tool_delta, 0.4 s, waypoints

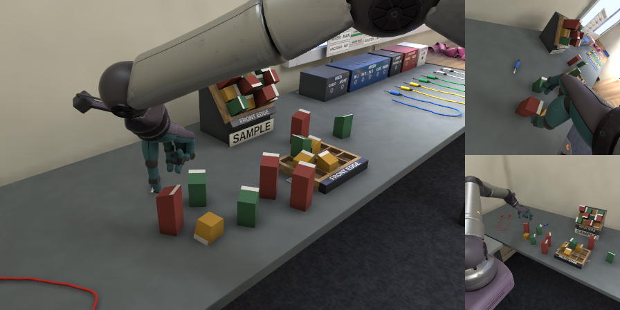R -127 372 626, 0 100 0, 29 0 96, 59, tips 14 10 124, 24 83 125, 6 84 125, -9 40 66, -21 39 60. Base. Camera 502, 0 46 89, 100 0 0

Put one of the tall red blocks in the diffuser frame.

R497503538500500500501t500500500i500500500m500500500r500500500l501500500 B500500500
